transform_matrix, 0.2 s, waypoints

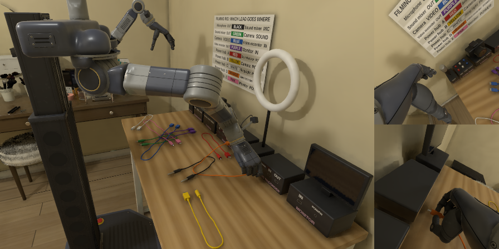R 579 -302 29, 25 2 -97, 9 -100 0, 1, tips 18 34 106, 19 56 108, 7 45 63, -10 42 56, -22 42 51. L 390 414 414, 0 0 -100, -100 0 0, 96, tips 15 12 123, 21 -106 124, 4 -106 125, -13 -107 122, -28 -104 102. Base. Camera 131 -900 567, 27 87 -43, 96 -29 0
right matrix: 0.965 0.089 0.247 0.579 0.088 -0.996 0.018 -0.302 0.248 0.004 -0.969 0.029; gripper: 0.001; thumb: 0.018 0.034 0.106; index: 0.019 0.056 0.108; middle: 0.007 0.045 0.063; ring: -0.010 0.042 0.056; little: -0.022 0.042 0.051
left matrix: 0.000 -1.000 -0.002 0.390 -1.000 0.000 -0.001 0.414 0.001 0.002 -1.000 0.414; gripper: 0.096; thumb: 0.015 0.012 0.123; index: 0.021 -0.106 0.124; middle: 0.004 -0.106 0.125; ring: -0.013 -0.107 0.122; little: -0.028 -0.104 0.102
base: 0.000 0.000 0.000

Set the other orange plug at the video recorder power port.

right matrix: 0.964 0.091 0.250 0.591 0.089 -0.996 0.019 -0.300 0.251 0.004 -0.968 0.029; gripper: 0.000; thumb: 0.019 0.045 0.101; index: 0.020 0.046 0.102; middle: 0.007 0.044 0.063; ring: -0.010 0.043 0.056
left matrix: 0.000 -1.000 0.000 0.389 -1.000 0.000 -0.001 0.414 0.001 0.000 -1.000 0.414
